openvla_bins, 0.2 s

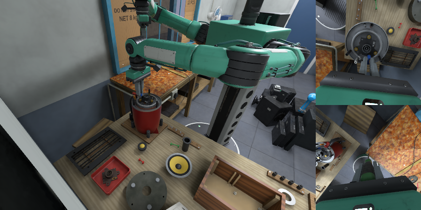R -85 -377 815, -3 79 61, -22 -60 77, 29. L -87 -63 683, -4 79 61, -59 48 -65, 9. Base. Camera 602, 4 -79 -61

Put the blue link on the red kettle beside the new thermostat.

128 128 128 128 128 128 0 128 129 129 126 130 131 0 128 128 128
